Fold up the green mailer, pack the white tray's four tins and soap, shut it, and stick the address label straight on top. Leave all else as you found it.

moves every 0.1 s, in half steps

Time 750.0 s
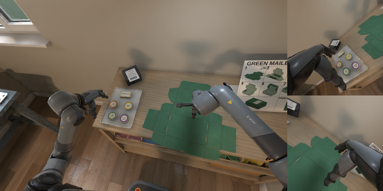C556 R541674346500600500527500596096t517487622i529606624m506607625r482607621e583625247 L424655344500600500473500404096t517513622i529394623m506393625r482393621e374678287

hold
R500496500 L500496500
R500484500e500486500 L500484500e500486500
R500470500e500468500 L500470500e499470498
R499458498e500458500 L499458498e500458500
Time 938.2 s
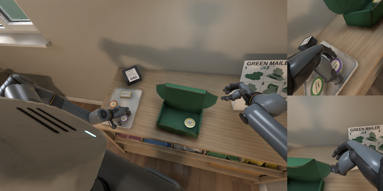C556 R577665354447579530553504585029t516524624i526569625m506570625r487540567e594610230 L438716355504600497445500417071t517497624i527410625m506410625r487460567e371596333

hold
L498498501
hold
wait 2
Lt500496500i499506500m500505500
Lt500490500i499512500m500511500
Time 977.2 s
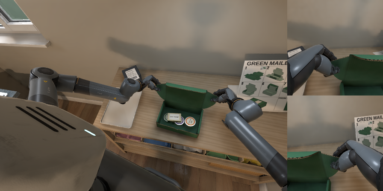C556 R568679359447578534558504581007t517536624i525559625m506559625r487540566e588626234 L497679384562578493494496400007t517465624i524443625m506441625r487460567e388601345

Rt500501500i499494500m500495500 Lt500494499i499507499m500506499
Ri499494500m500495500 Lt500495500i500502500m500506500
Rt500499499 Lt501500500i500501500m500501500
Rt501508498i500498499m500499499 Lt501496498i500503498m500501498r500500499
Rt501514496i500497498m500498498r500500497 L502500499t501491496i500506497m500503497r500500497
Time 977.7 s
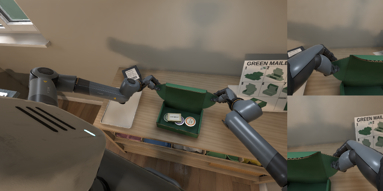C556 R568679359447578534558504581001t517537624i524553625m506555625r487540566e588626234 L497679384562578493494496400000t517462623i524446625m506444624r487460566e388601345

Rt502516495i500496497m500497497 Lt501488496i499507497m500505497
Rm500495498r500500497 Lr500500497
Rt502512496i500494497m500494497r500500497 Lt502490497r500500497
Rr500500497 Lr500500497
Rr500500497 Lr500500497
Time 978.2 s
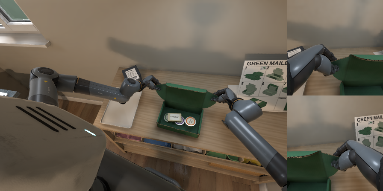C556 R568679359447578534558504581000t516539623i524554624m506556624r487540561e588626234 L497679384562578493494495400000t517461623i524446624m506445624r487460560e388601345

hold
Rr500501497 Lr500499497
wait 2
Rr500501499 Lr500499499
R496500493500508500500 L499498494500492500500
R491498484501524502500 L498496483502478499500e497520495
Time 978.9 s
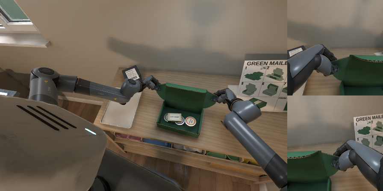C556 R567679358448578536562504579000t516539623i524554624m506556624r487542557e587627233 L497679384563578496498496400000t517461623i524447624m506445624r487458557e388602345

R488496477502534504500 L497494474503468496500e494538489
R484498475504536503500 L498496471502464495500e501550488
R484500479503538501500 L501498472501462497500e509554491
R482500483503538501500 L505498475501462497500e518560490
R475502484504538500500 L510498472503464496500e522570486
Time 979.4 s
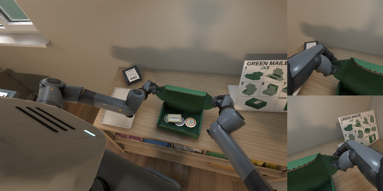C556 R565678353464576554585503553000t515540623i524554624m506558625r487542557e576642225 L496679378562576519532497405000t515461623i524447624m506443624r487458557e389614342

R467502481507536501500 L512500464506464494500e529578482
R458502477510530501500 L516500455507470492500e532580476
R451506477512522501500t503509498m500492497r500501499e449538482 L522504447509480491500e530578468
R446512479514512501500 L526510447510488490500e527574462
R445518482515506503500t502510497i499492498m500496499 L530516450512494489500e525568459
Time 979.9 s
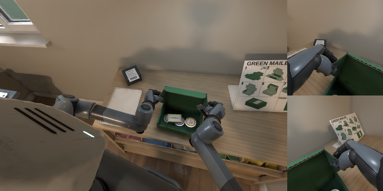C556 R555678347477569569594499533000t518540624i524558625m506553623r486543556e563653220 L500679367562569538551501414000t518461623i524443626m506447623r487458557e395634335

R450528479516502500500t500511496m500499500 L524526453514498488500t500491497m500501500r500499499e516562455
R454536475518500499500 L512534455514500488500e505556450
R460546472519494501500t499511496m500496498 L504544457514504488500m500503499e494546447
R469554472519488501500 L500552462514510488500e484534450
R475560475516484500500 L498556467513516491500e477524453
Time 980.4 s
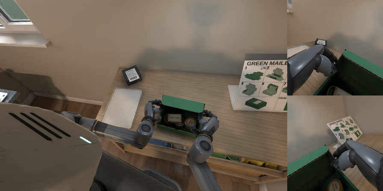C556 R549685338480555581595490530005t518539624i525564627m506557625r486543556e551656207 L499686356568554549553510416005t518463624i525438627m506445624r486457556e395647322

R481560481512480498500e471498463 L495558473511520494500e470524441
R483552486506480499500e473500476 L497548481507518496500e473522442
R485534497501486502500 L501530490e487512468
R487518505 Lt502487496
hold
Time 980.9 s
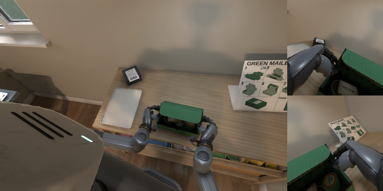C556 R548691334476550583592485535007t517538624i525565627m506558625r486543556e545656201 L497692352573549548547515413007t516464624i525438627m506445624r486457556e390651311

hold
hold
Rt501511497i499487497m500495498
Rt500504499i500496499m500498499 L512508501
R489512508t500499500i500501500m500501500 Lt503487496
Rt500499500m500501500
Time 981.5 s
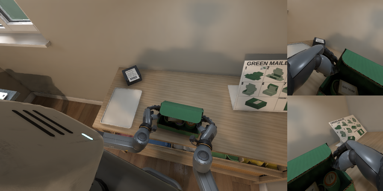C556 R547692334475550583592486537011t517536624i525569628m506558625r486543556e545656201 L497692353573549548547514413007t517464624i525438627m506445624r486457556e390651311

Rt500498500i500500499m500502500 L509508500496506502500
Rt500498500i500499499m500503500
Rt500495500i500502499m500506500r500499502
Rt500490499i500504498m500510500r500499505
Ri500502497r500499505
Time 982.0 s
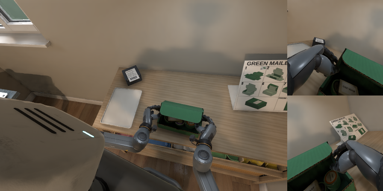C556 R547693335473551582591487538025t517528624i526573626m506567625r487542560e546656201 L497692353573549547547515413006t518464624i525438627m506445624r486457556e390651311

Ri500500497r500499505
Ri500497498m500501499r500499505
Ri500496499r500499504 L506506499
Ri500495499r500499503
Ri499494500
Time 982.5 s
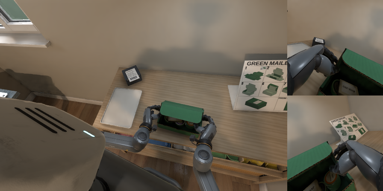C556 R547693335473551582591487538030t517525623i526573624m506569624r487540566e546656201 L497692353573550547547515413006t518464624i525438627m506445624r486457556e390651311

R499498498
R497484479i499493500e479494475
R501468461e471486454
R514464458e472484453
R533468464e483482461
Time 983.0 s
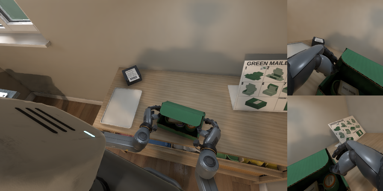C556 R549686327473551582591487539027t517524623i525566624m506569624r487540566e541653193 L498693353573550546546514412002t519462623i525440626m506447624r486457556e390651311

R548476471i500501500e486484471
R555484479i500503501e496488480
R536492487
hold
hold
